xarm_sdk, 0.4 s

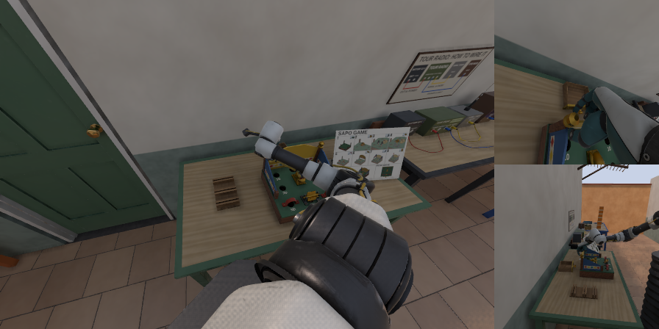R 410 -577 215, 0 0 -100, 54 -84 0, 18, tips 12 24 124, 19 69 125, 6 45 69, -10 42 62, -22 41 56. Base. Head -46 46. Camera 48 -64 772, 48 -50 -72, -72 -70 0
arm.set_servo_cartesian([409.8, -577.0, 215.1, 179.9, 0.2, 32.8])
arm.set_gripper_position(162)
arm.move_thumb(11.6, 23.5, 124.1)
arm.move_index(18.8, 68.9, 125.2)
arm.move_middle(6.5, 44.7, 69.4)
arm.move_ring(-10.3, 41.8, 62.4)
arm.move_little(-21.9, 40.6, 55.9)
base.move(0.0, 0.0, 0.0)
head.move(-45.8, 45.9)

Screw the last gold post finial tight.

arm.set_servo_cartesian([409.6, -577.2, 215.0, 179.9, 0.2, 32.8])
arm.set_gripper_position(8)
arm.move_thumb(2.4, 36.8, 124.3)
arm.move_index(28.7, 56.0, 124.4)
arm.move_middle(6.4, 44.7, 69.5)
arm.move_ring(-10.3, 41.7, 62.6)
arm.move_little(-21.6, 40.7, 55.9)
